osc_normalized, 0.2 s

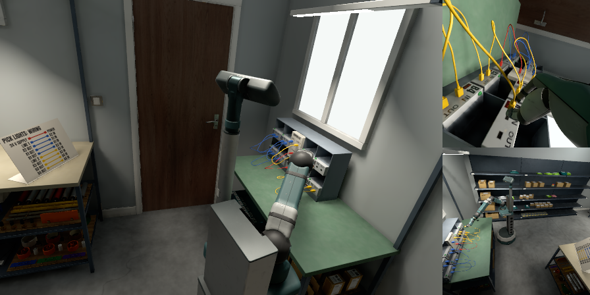R 721 461 231, 89 -5 -46, 7 100 3, 3, tips 15 33 124, 16 58 126, 7 45 63. Base. Camera -440 -445 918, 45 79 -41, 89 -45 10

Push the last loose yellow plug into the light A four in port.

[0.084, 0.006, -0.001, 0.010, 0.005, -0.010, 1.00, 0.000, 0.000, 0.000, 0.000, 0.000, 0.000, 0.000, 0.000, 0.000, 0.000, 0.000, 0.000]
